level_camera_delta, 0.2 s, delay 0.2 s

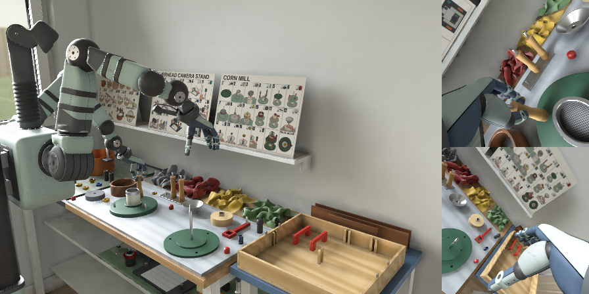R -66 285 1080, 0 100 0, 68 0 73, 81, tips 13 -10 103, 18 89 104, 3 89 105, -11 90 102. L -362 540 1554, 0 100 0, -79 1 -61, 12, tips 11 -26 104, 19 -47 105, 7 -54 105, -8 -36 47. Base. Camera 657, 0 25 97, 100 1 0

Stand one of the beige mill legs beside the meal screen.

R500500500 L500500500500500500501t500501500i500499500m500500500r500500500 B500500500
